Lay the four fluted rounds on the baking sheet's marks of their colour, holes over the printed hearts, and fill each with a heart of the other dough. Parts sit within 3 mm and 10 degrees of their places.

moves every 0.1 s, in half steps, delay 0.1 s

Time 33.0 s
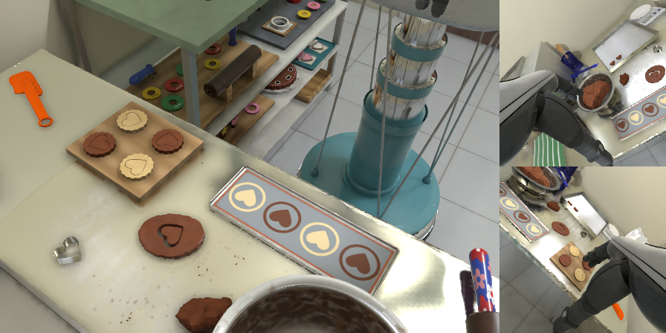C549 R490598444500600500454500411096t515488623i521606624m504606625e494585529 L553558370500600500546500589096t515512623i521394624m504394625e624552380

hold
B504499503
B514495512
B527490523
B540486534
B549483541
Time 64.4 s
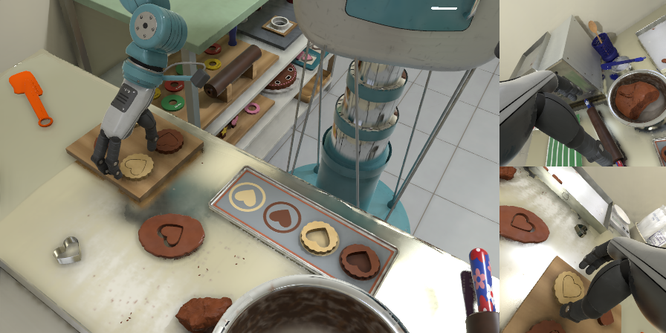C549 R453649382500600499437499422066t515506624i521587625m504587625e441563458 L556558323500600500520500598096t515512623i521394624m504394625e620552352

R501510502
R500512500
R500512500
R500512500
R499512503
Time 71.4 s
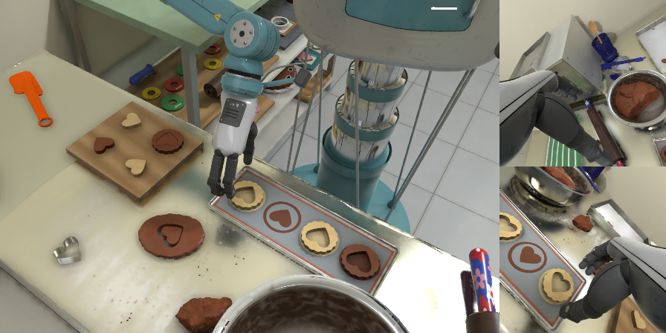C549 R497646374505600496459498409066t515506625i521587625m504586626e454584450 L556558323500600500520500598096t515512623i521394624m504394625e620552352

R420488562502498504500
R417496566502496504500
R419504565
R429510555501498502500
R442514544502498504500
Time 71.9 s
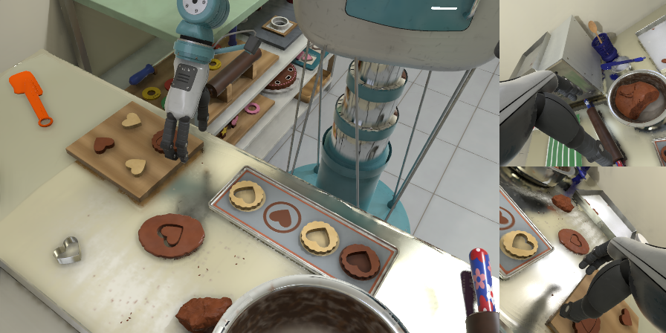C549 R476643391502600498462499408066t515506624i521587625m504587626e440560461 L556558323500600500520500598096t515512623i521394624m504394625e620552352

R459516533502498504500
R470516525502498504500
R481514515
R490510507
R497506504
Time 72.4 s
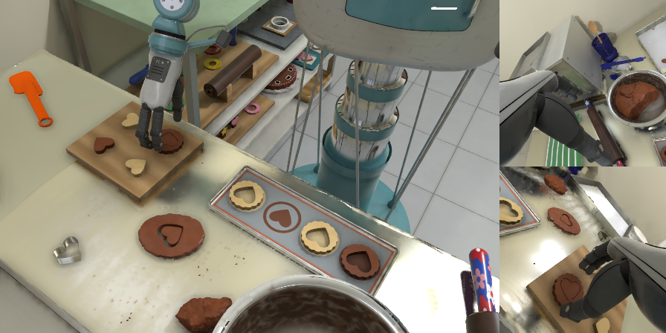C549 R466647399500600499463499407066t515506625i521587625m504587626e438551463 L556558323500600500520500598096t515512623i521394624m504394625e620552352

hold
hold
hold
R499502498
R499506498
R499508498
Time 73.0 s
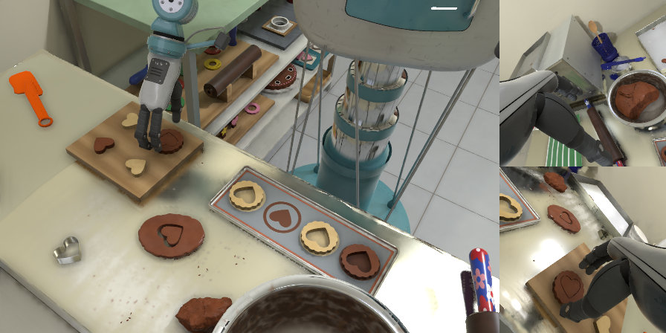C549 R465648399500600499463499407066t515506625i521587625m504587626e438552463 L556558323500600500520500598096t515512623i521394624m504394625e620552352

R500510500
R502510499
R502512499
R499512498
R498510501
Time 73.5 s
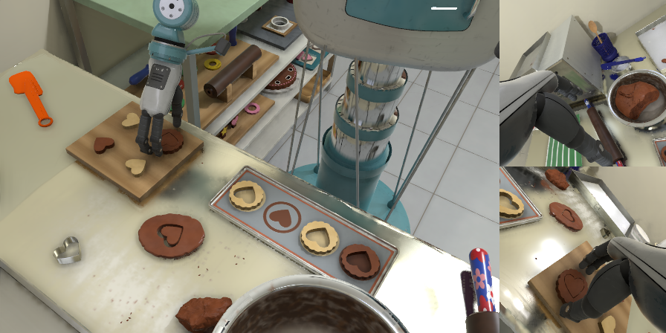C549 R465651399500600499463499407066t515506625i521587625m504587626e439554464 L556558323500600500520500598096t515512623i521394624m504394625e620552352

R500510500
R500512500
R500500500
hold
hold
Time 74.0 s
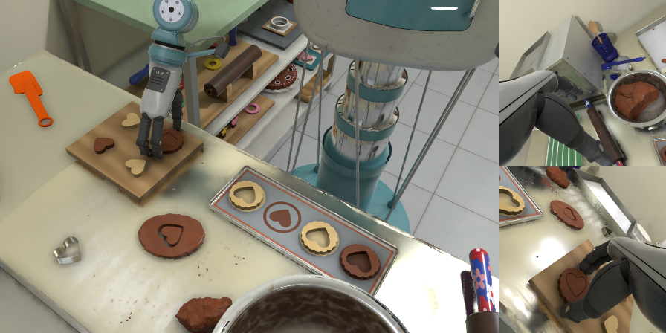C549 R465652399500600499463499407066t515506624i521587625m504587626e439555464 L556558323500600500520500598096t515512623i521394624m504394625e620552352

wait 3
Ri500499500m500499500
Rt500505500i500495500m500495500
hold
Ri500495500m500495500
Rt500504500i500495500m500495500
Rt500504500i500495500m500494500
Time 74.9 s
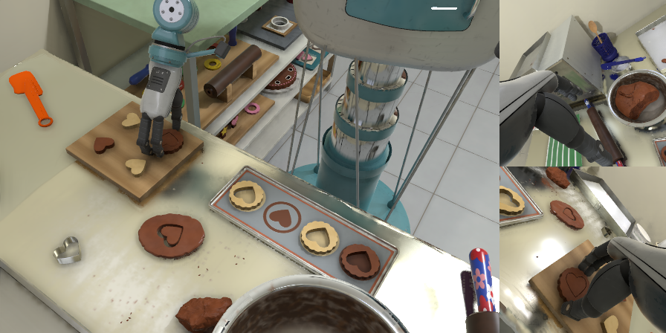C549 R465652399500600499463499407058t515510624i521582625m504583626e439555464 L556558323500600500520500598096t515512623i521394624m504394625e620552352

Rt500504500i500495500m500494500
R500498500t500499500i500501500m500494500
R500492500t500502500i500499500m500499500
R500486500t500507500i500497500m500499499
R500480500t501512499i500493499m501498498
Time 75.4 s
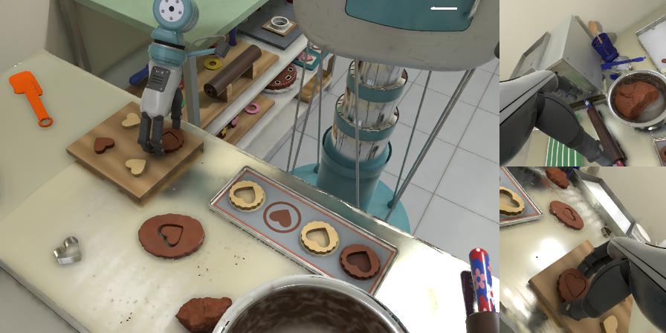C549 R465652399500600499463499407054t515509625i521580626m504577626e439555464 L556558323500600500520500598096t515512623i521394624m504394625e620552352

R508476494500502500500t501512499
R519472485500508500500t501512499i499492499m500495499
R536474474500514500500
R551480464500518500500t500511499
R564484453500520500500i500492499
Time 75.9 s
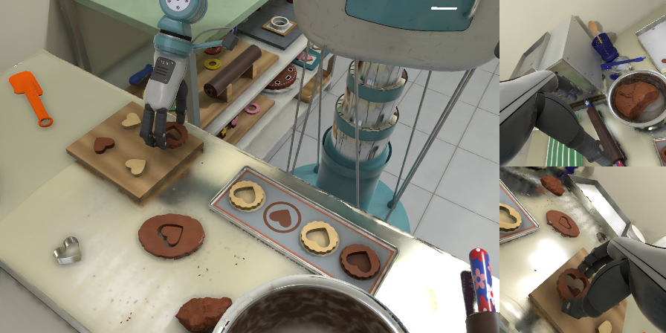C549 R471645395499600499457499410051t515512624i521579625m504577625e440559463 L556558323500600500520500598096t515512623i521394624m504394625e620552352

R573486446500520500500
R578492441500520500500
R579496440500522500500e571612445
R579500440500522500500
R579502440500520500500
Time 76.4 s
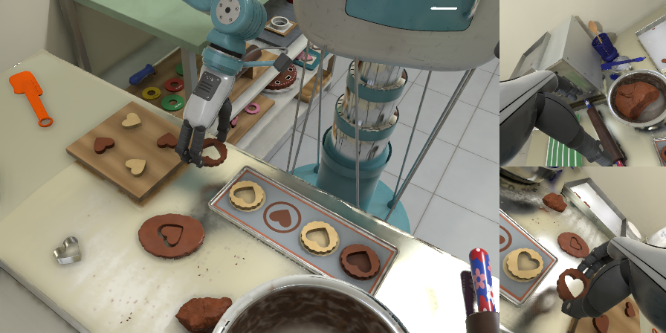C549 R488642382500600499441499419051t515511624i521578625m504577625e452583455 L556558323500600500520500598096t515512623i521394624m504394625e620552352

R580508442500520500500
R582512441501520502500
R575516445500520500500e591544432
R562520454500520500500e579528443
R545522465500520500500e565518459
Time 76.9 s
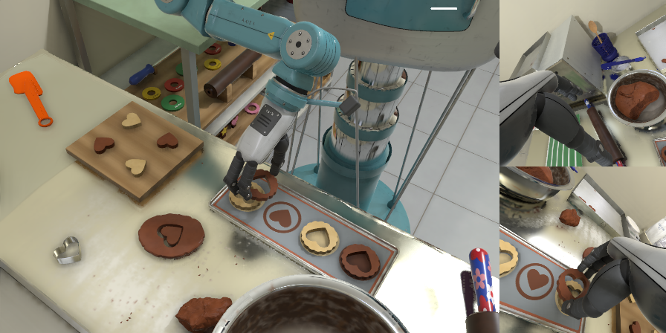C549 R511645365499600500426499433051t515511624i521578625m504577625e481602434 L556558323500600500520500598096t515512623i521394624m504394625e620551352

R533524476498518501500e551514473
R519522485498514501500
R511516490499508498500
R504510495499504498500
R502504499
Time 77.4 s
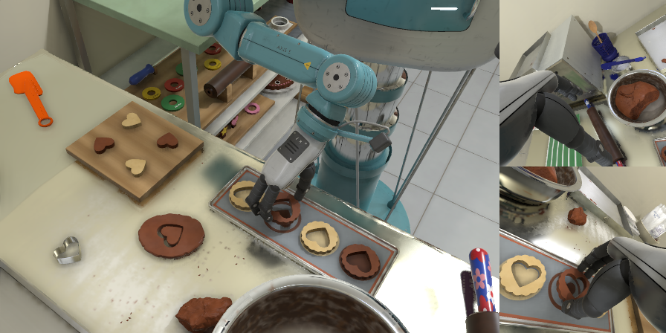C549 R517650360499600500418499443051t515511624i521578625m504577625e489605430 L556558323500600500520500598096t515512623i521394624m504394625e620552352

hold
hold
R500500500499500498500
R498504501493500495500
R496508502486498491500
R497510504
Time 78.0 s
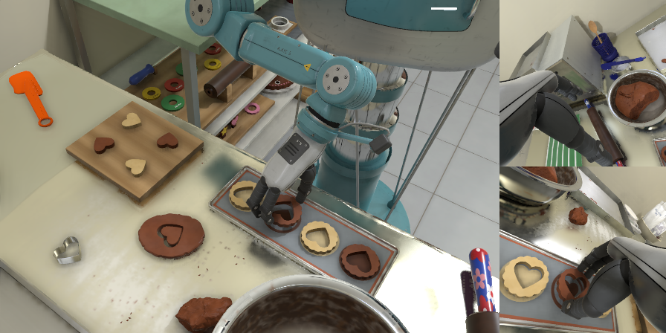C549 R517651360502600496418499443051t515511624i521578625m504577625e488605432 L556558323500600500520500598096t515512623i521394624m504394625e620552352

R498510501496500497500
R500510500
R500510500
R500510500
R500510500
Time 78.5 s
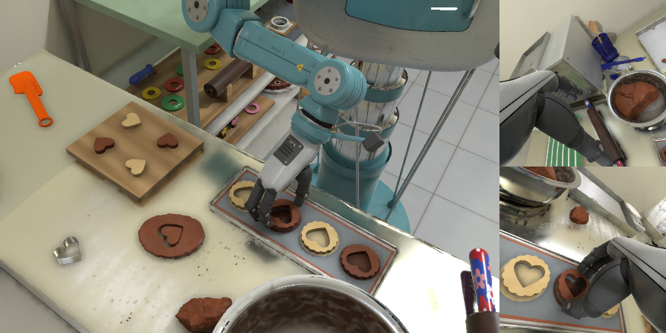C549 R517654360504600493418499443051t515511624i521578625m504577625e487605433 L556558323500600500520500598096t515512623i521394624m504394625e620552352

R500508500
R500508500
R500500500
hold
hold
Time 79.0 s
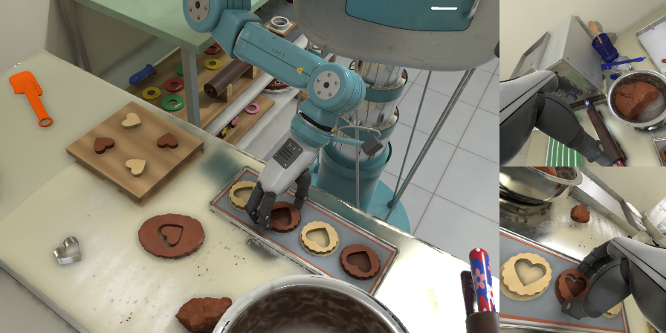C549 R517655360504600493418499443051t515511624i521578625m503577625e488605434 L556558323500600500520500598096t515512623i521394624m504394625e620552352

hold
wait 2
Rt500509500i500495500m501498500
R498498501t500503500i500498500m500499500
Rt500499500i500501500m500501500
R500496500t500499500i500501500m500501500
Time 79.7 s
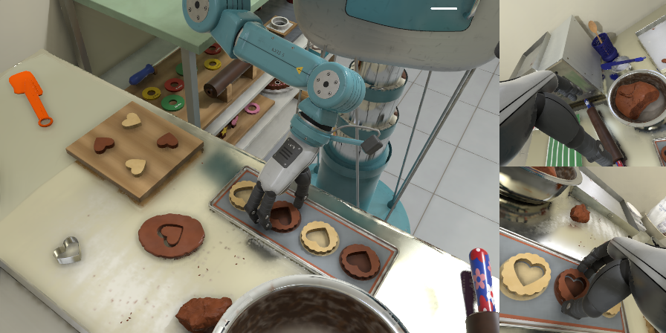C549 R517655360504600493418499443053t515510625i522579625m504577625e488605434 L556558323500600500520500598096t515512623i521394624m504394625e620552352

R502488499t500498500i500502500m500502500
R502478499t500498500i500502500m500503500
R502472499t500495500i500507500m500507500
R500470500t500496500m500508500
R500476500t500499500
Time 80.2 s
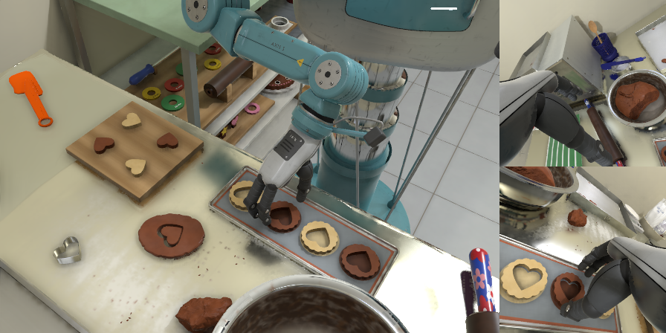C549 R517649360504600493418499443064t515506625i522585625m504584625e487605433 L556558323500600500520500598096t515512623i521394624m504394625e620552352

R500482500
hold
hold
R500500500
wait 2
Rt500498500i499503500m500495499
Rt500493500i497509500m501478490
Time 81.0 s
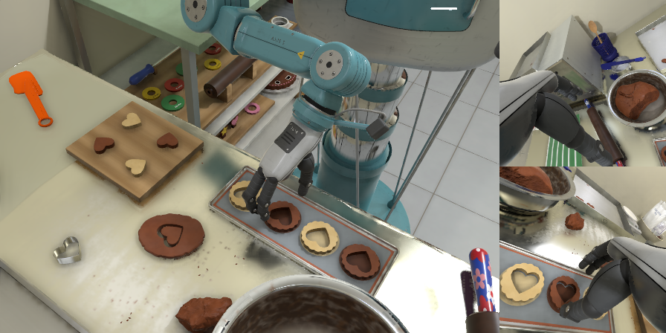C549 R517647360504600493418499443065t515506625i522587625m504587625e487605433 L556558323500600500520500598096t515512623i521394624m504394625e620552352

Rt500486500i495514500m501464472
Rt500484499i495513499m502464459
Rt500488498i496510498m502478460
hold
hold
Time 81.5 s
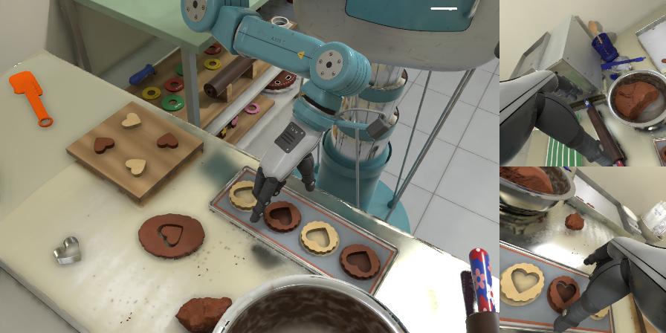C549 R517647360504600493418499443070t515489623i515604624m506544578e487605433 L556558323500600500520500598096t515512623i521394624m504394625e620552352

Rm500500497
R498500501t500507501i500497501
R489500508500496500500t500513502i500491502m500500499
R474498518501490502500t500515500i500489501
R458498531503484501500t500513495i500488500
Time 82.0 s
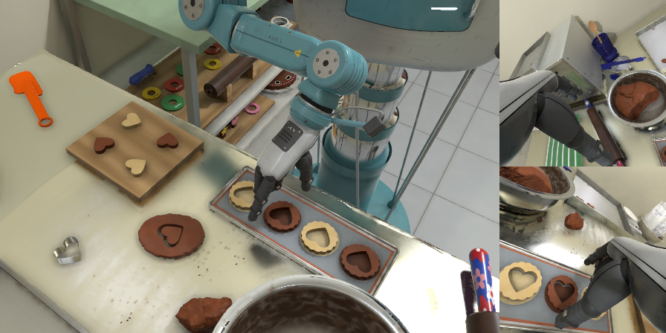C549 R514647362504600493420499440056t515499625i515597626m506544574e484604435 L556558323500600500520500598096t515512623i521394624m504394625e620552352

R444498540503482501500t500511490i500490494e427472545
R429500551501480502500t501512484i500488487e413460557
R420500558501480502500i501489485e406448567
R416500560503480501500t500501501i500496497m500500499e407436569
R418500559503480501500t500500498i500501498m501500500e414422563
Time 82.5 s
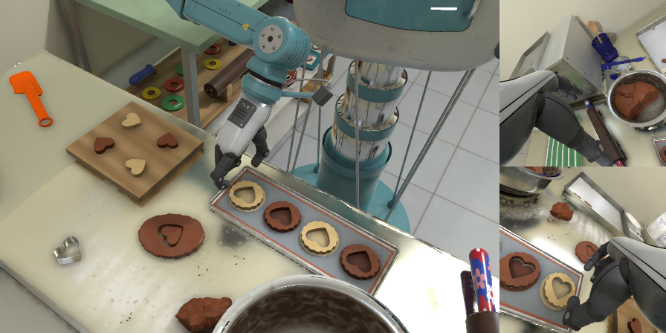C549 R498647374503600495431499428032t516515609i516580612m506543574e466596447 L556558323500600500520500598096t515512623i521394624m504394625e620552352

R418500559501480502500i500500499m501500500e420410558
R418500559501482502500t499503496i500497496e425398551
R417500557501482502500t499505499i500494498m500500497
R417500557501480502500t500500499i500499498m499500500
R416502560501480502500t500501499i500500499
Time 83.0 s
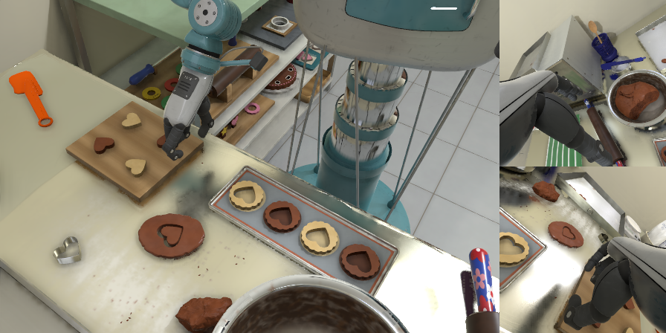C549 R476647390502600497445499417028t515517609i516577611m507544573e446571461 L556558323500600500520500598096t515512623i521394624m504394625e620552352

R416504560501480502500t500503499i500499500m500500499
R416508560501480502500t500499500i500502500m500500501
R420510558501482502500t500501500i500499500m500500499
R429512551501482502500t501502499i501497498m500500498
R444514543502482504500t501504499i501495498m500500497
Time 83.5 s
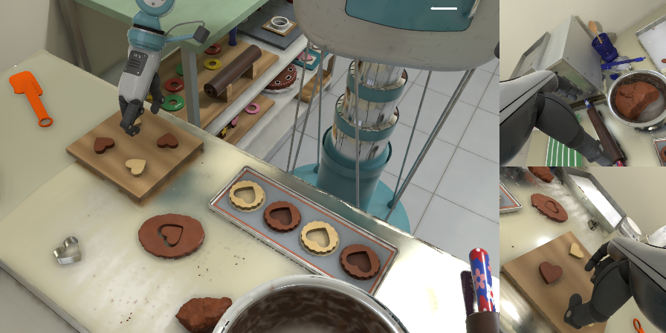C549 R454648405501600497461498408028t515517608i516578610m506543573e437543463 L556558323500600500520500598096t515512623i521394624m504394625e620552352

R459516533502482504500m500500497
R471516522501484502500t500497500i500503499m500500503
R482512514500490500500
R490508507500494500500
hold
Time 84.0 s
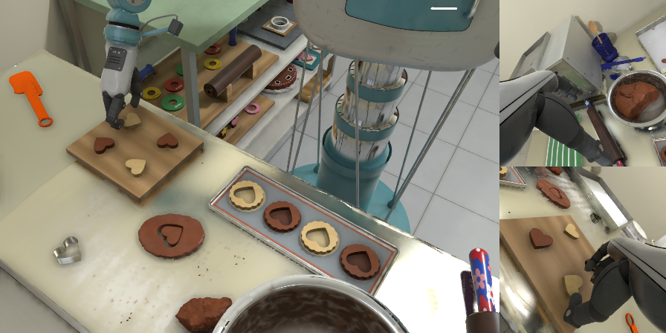C549 R445652412500600498474498403028t516517607i516577608m506543574e436539462 L556558323500600500520500598096t515512623i521394624m504394625e620552352

R498502501
hold
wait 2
R502504499
R502508499
R500510500
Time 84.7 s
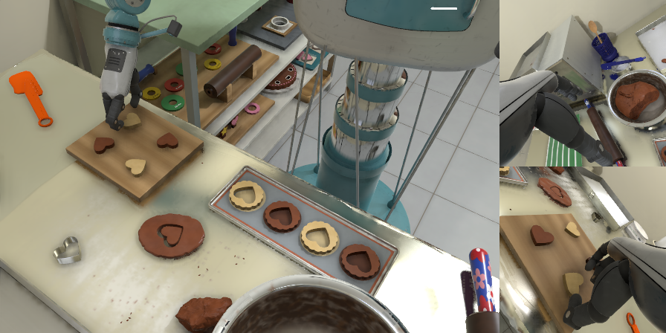C549 R445653412500600498474498403029t516517607i516578608m506544574e436540462 L556558323500600500520500598096t515512623i521394624m504394625e620552352

R500510500
R500510500
R500510500
R500512500
R500512500
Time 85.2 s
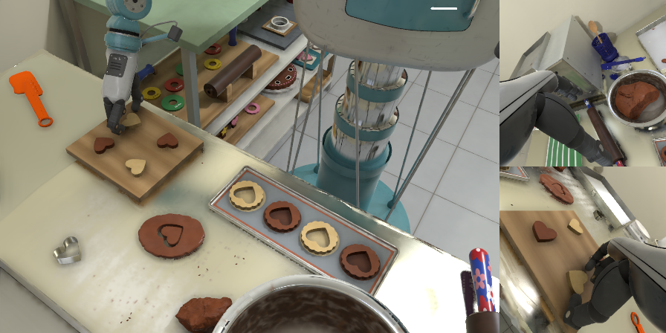C549 R445656412500600498474498403029t516517607i516578608m506544574e437543463 L556558323500600500520500598096t515512623i521394624m504394625e620552352

R500510500
R500500500t499500500
hold
Rt500499500
hold
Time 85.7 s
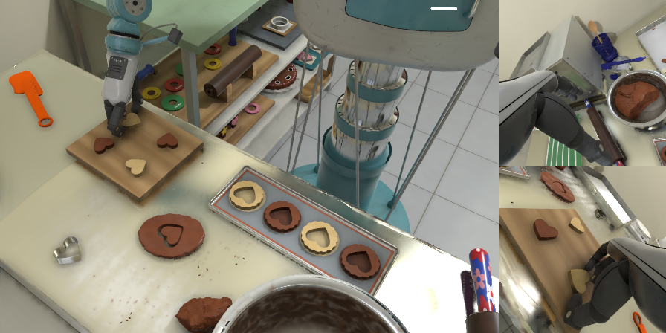C549 R445657412500600498474498403030t516516607i516578608m506544574e437544463 L556558323500600500520500598096t515512623i521394624m504394625e620552352

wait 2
Ri500499500
R500498500t500504499i500495500
R500496500
Rt501504500i501495500
Rt501504500i501495500
Ri501495500
Rt500499500i500499500
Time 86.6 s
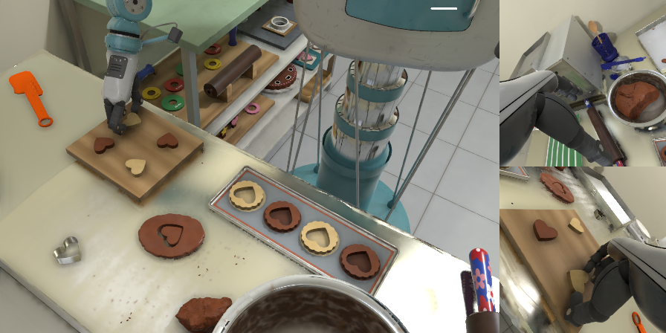C549 R445656412500600498474498403022t516520607i517571608m506544574e437543463 L556558323500600500520500598096t515512623i521394624m504394625e620552352

Rt500500499i500498499m500500499
Rt500503499i500496498m500500497
Rt500505499i500495498
Rt500505499i501496498m500500497
R500496500t500506498i501494498m500500497
R500490500m500500497
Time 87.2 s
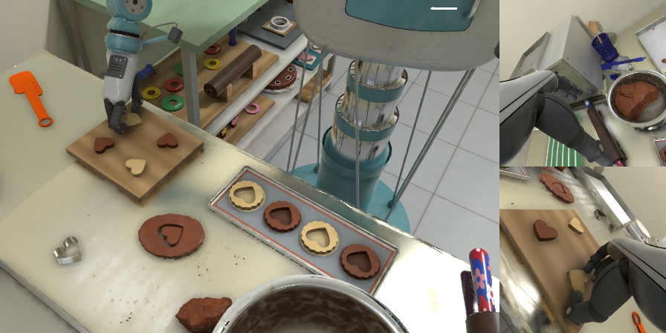C549 R445656412500600498474498403021t516521607i517570607m506544570e437543463 L556558323500600500520500598096t515512623i521394624m504394625e620552352

R500482500m500500497
R502478499i501493498m500500497
R510476493501492502500
R521474484502484504500m500500497
R533476473500478504500
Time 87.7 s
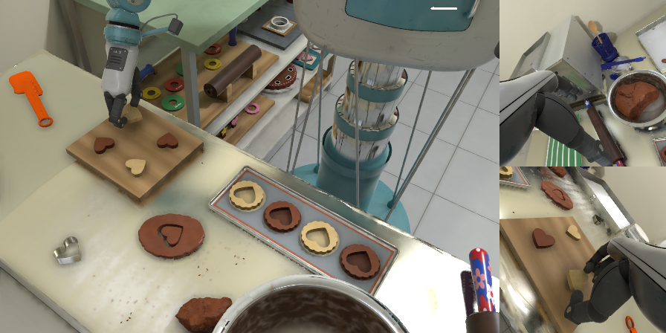C549 R446651411499600499478498402021t516522606i517571608m506544566e436538461 L556558323500600500520500598096t515512623i521394624m504394625e620552352

R545482465500474504500
R556488457500472504500t500505499m500501498
R564492453500472504500
R566494450500472504500
R565496448501470506500
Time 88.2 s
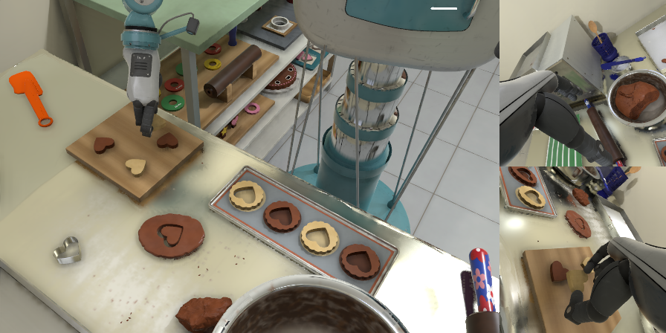C549 R462647399495600498504498400021t516522607i517570608m506545563e437543462 L556558323500600500520500598096t515512623i521394624m504394625e620552352

R563498449499470507500
R566498450498470505500
R567500451498470505500
R566500450498470505500
R567500451498470505500
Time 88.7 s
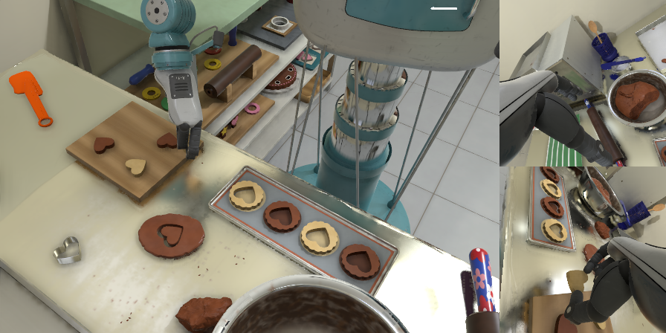C549 R478647387490599496528499404021t516522607i517570608m506545563e439556462 L556558323500600500520500598096t515512623i521394624m504394625e620552352

R567498451498470505500
R567500451497470506500
R566500450496472505500
R565500452497472504500
R565502452498472505500
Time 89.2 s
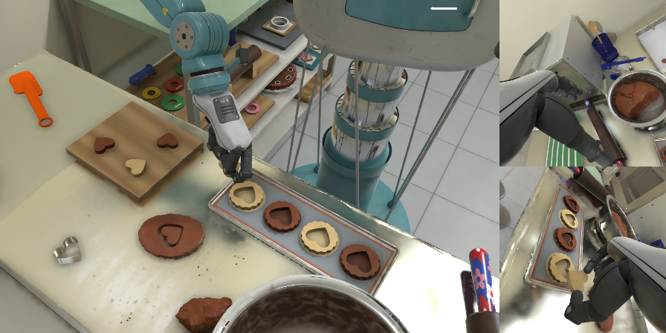C549 R495646374487599490553498415021t516522607i517570608m506545563e444571451 L556558323500600500520500598096t515512623i521394624m504394625e620552352

R567506451496472505500
R565510452496472505500
R555512458496470505500
R545514465495472503500
R533514476496474502500
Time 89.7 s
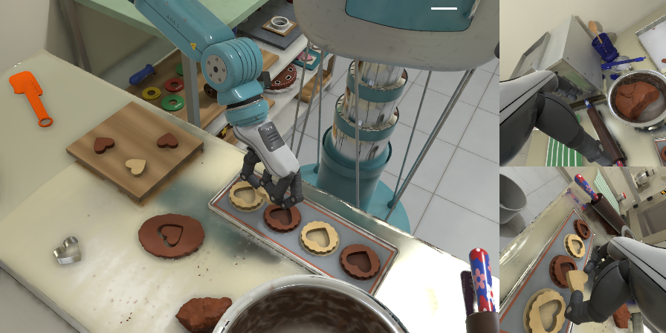C549 R512649361486598484574499432021t516522607i517570608m506545563e452581436 L556558323500600500520500598096t515512623i521394624m504394625e620552352

R523514483496478502500
R512512489496484502500
R506508495498490501500
R504504498
hold
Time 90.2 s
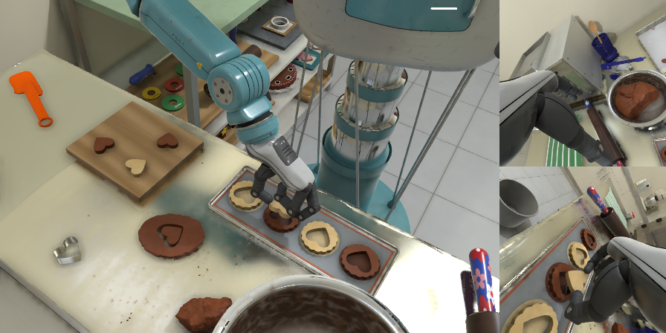C549 R516652358487597479583499445021t516522607i517570608m506545563e455581429 L556558323500600500520500598096t515512623i521394624m504394625e620552352

hold
hold
R498504501501500497500
R498508501503502496500
R498510501
R500510500
